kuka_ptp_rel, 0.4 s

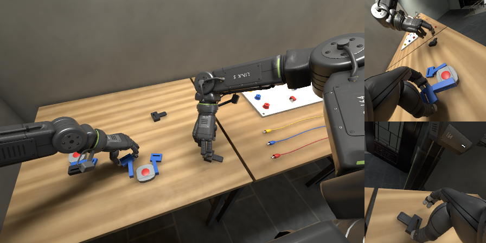R joints 102 40 -127 91 -45 81 76, 412 -207 865, -14 -18 -97, -79 61 0, 58, tips 13 4 104, 19 75 106, 6 75 105, -9 34 55, -18 33 50. L joints 94 41 -117 109 96 -29 -12, 457 59 846, -5 -2 -100, -30 95 -1, 33, tips 12 -13 104, 20 -58 105, 5 -58 105, -8 -36 47, -18 -35 43. Torso joints 678. Base. Camera 130 -23 1347, 64 -19 -74, -29 -96 0

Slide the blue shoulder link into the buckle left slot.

R: PTP_REL {A1 -0.96, A2 -0.34, A3 -0.13, A4 -0.56, A5 -0.33, A6 -0.63, A7 -0.41}
L: PTP_REL {A1 -0.46, A2 -0.18, A3 -0.37, A4 -0.28, A5 -0.90, A6 0.62, A7 0.81}
L: GRIP(17.9)
